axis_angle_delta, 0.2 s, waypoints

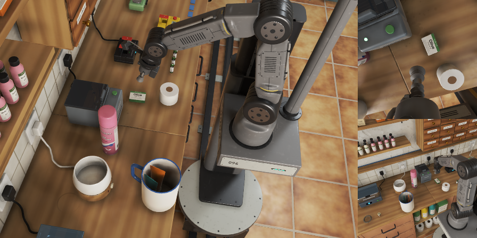R 16 -420 161, -6 -28 -96, -99 14 2, 40. Camera 902 -267 1169, -59 0 -80, -12 99 9

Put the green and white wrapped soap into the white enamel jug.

position: -2.3 0.7 -4.5; rotation: -0.03 0.30 0.95 6.0
